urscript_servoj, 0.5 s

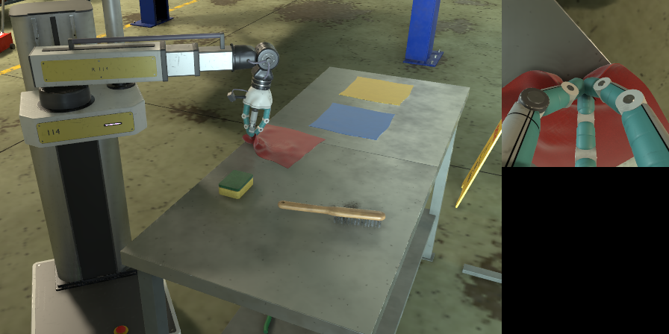R joints -80 72 80 0 -100 -72, 148 542 54, -3 -17 -99, -88 47 -5, 0, tips 0 -8 148, 6 2 148, -9 6 149. Torso joints 667. Camera 1637 34 792, -83 28 -48, 32 95 0
servoj([-1.3912, 0.072, 0.080, 0.0005, -1.7405, -1.2597])
rq_move(255)
set_thumb([0.000, -0.008, 0.148])
set_index([0.006, 0.002, 0.148])
set_middle([-0.009, 0.006, 0.149])
set_torso([0.667])

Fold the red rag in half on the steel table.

servoj([-1.3762, 0.132, 0.139, 0.0439, -1.9247, -1.1108])
set_thumb([0.000, 0.000, 0.144])
set_index([-0.005, -0.003, 0.142])
set_middle([0.005, -0.002, 0.142])
